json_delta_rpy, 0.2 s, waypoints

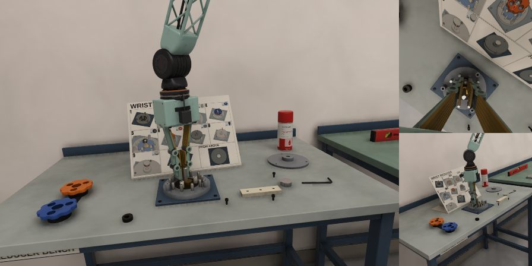R 560 -514 56, 0 0 -100, -87 -50 0, 12. Base. Camera 548 222 367, -7 -97 -25, -99 9 -6

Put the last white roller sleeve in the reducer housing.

{"arm": {"position": {"x": 0.0, "y": 0.0, "z": -0.2}, "rotation": {"roll": 0.1, "pitch": 0.0, "yaw": -0.1}, "grip": 0.11}, "base": {"forward": -0.5, "left": -0.1, "turn_left": 0.0}}
